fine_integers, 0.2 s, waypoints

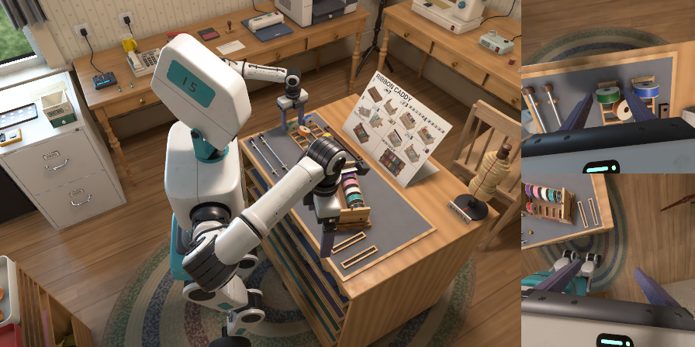R 326 -295 416, 0 0 -100, 0 -100 0, 128. L 392 502 55, -1 0 -100, 93 37 0, 74. Base. Camera 174 -797 1212, 3 66 -75, 99 -11 -6
32600,-29542,41649,31414,0,3,12800,39218,50193,5465,-17538,-25984,2,7384,0,0,0

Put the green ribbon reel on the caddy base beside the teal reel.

32648,-29514,41659,31416,-2,2,12800,39217,50241,4456,-17696,-25871,-127,7385,-9,3,0
